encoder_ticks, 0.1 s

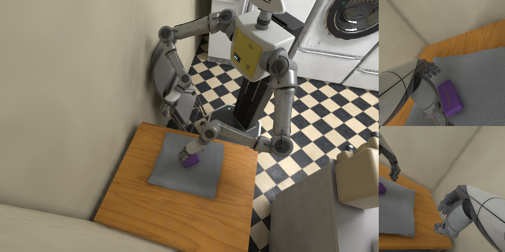R joints 67 44 -98 113 -13 -61 107, 642 -9 912, 46 19 -87, 80 32 50, 32, tips 15 26 134, 24 75 135, 7 75 135, -11 76 131. L joints 33 55 -48 114 28 -69 59, 638 271 849, 1 0 -100, -100 5 -1, 104, tips 8 20 127, 25 -122 129, 7 -123 130, -11 -123 126. Torso joints 724. Camera 846 659 1889, -24 -46 -86, -87 49 -2
2811,2552,937,3337,1905,1352,3265,32,15,26,134,24,75,135,7,75,135,-11,76,131,2420,2670,1500,3348,2372,1260,2718,104,8,20,127,25,-122,129,7,-123,130,-11,-123,126,724

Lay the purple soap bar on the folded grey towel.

2812,2552,937,3338,1906,1352,3264,32,14,26,134,24,75,135,7,75,135,-11,76,131,2417,2713,1526,3448,2404,1196,2744,104,8,20,127,25,-123,129,7,-122,130,-11,-122,126,724
